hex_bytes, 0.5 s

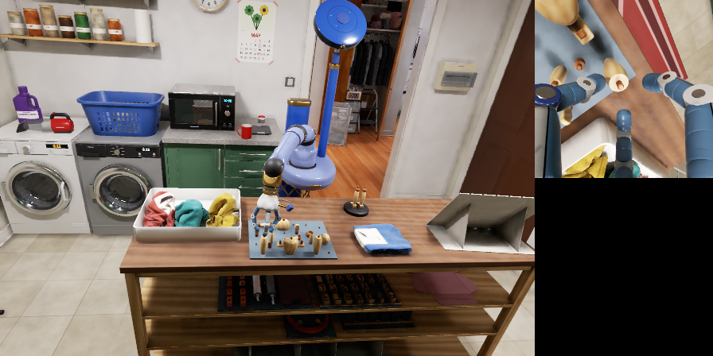R 38 738 1042, -8 97 -24, -84 -19 -50, 45, tips 0 -30 146, 26 15 147, -26 15 147. Base. Camera 860, 3 44 90, 100 -7 0

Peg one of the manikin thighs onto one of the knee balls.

7B3791A1F800800800AFA800800800800800800800800800800800800
